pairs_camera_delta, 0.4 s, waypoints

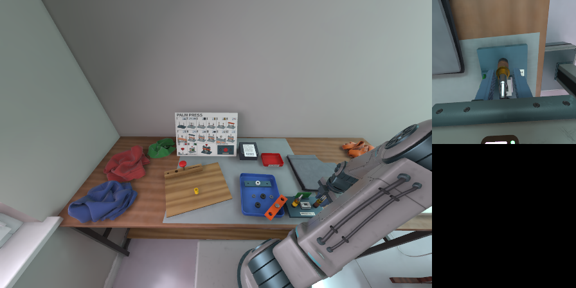R 508 274 697, 0 74 67, -1 67 -74, 30. Base. Head 0 42. Camera 1553, 0 -74 -67

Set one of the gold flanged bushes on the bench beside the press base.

position x=+0 y=+1 z=+1 rotation rx=+0.0 ry=+0.0 rz=-0.1 grip=-30 | base forward=+0 left=+0 turn_left=+0.0
